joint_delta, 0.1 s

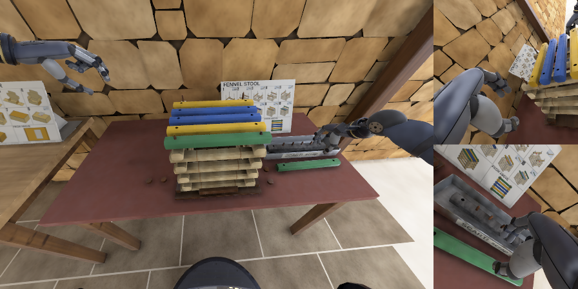R joints 78 80 -81 98 77 -52 18, 550 -448 134, 0 0 -100, 100 7 0, 42, tips 15 18 125, 23 75 126, 6 75 125, -10 40 66, -22 39 60. L joints 104 73 -76 86 132 -66 -39, 547 332 402, 27 -37 -89, -52 72 -45, 44, tips 15 -17 124, 24 -76 125, 6 -76 125, -10 -40 66, -21 -39 59. Torso joints 605. Base. Head -1 45. Camera 131 -1 568, 71 -1 -71, -2 -100 0

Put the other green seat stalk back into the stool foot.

R474491443490465580527499t500500500m500499500r500500500l500500499 L498502499502501502498501t500500500i500500500m500500500r500500500l500500500 T502 B500500500
